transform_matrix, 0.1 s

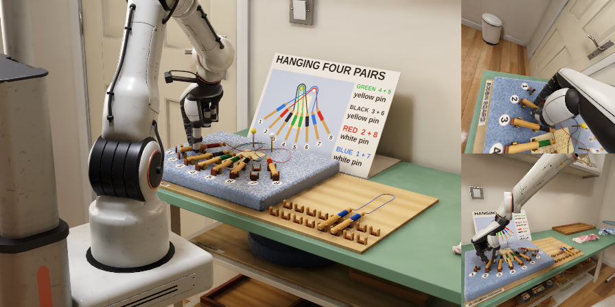R 511 401 85, -4 -8 -100, 36 93 -8, 0, tips 22 52 176, 23 81 178, 9 64 89, -15 61 80, -31 59 72. Camera -602 -1124 713, 60 73 -33, 78 -63 0
matrix: -0.931 0.362 -0.038 0.511 0.364 0.928 -0.076 0.401 0.008 -0.085 -0.996 0.085; gripper: 0.000; thumb: 0.022 0.052 0.176; index: 0.023 0.081 0.178; middle: 0.009 0.064 0.089; ring: -0.015 0.061 0.080; little: -0.031 0.059 0.072

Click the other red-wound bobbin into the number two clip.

matrix: -0.931 0.363 -0.039 0.511 0.365 0.928 -0.075 0.400 0.008 -0.084 -0.996 0.080; thumb: 0.025 0.067 0.171; index: 0.025 0.067 0.174; ring: -0.015 0.061 0.079; little: -0.030 0.058 0.073
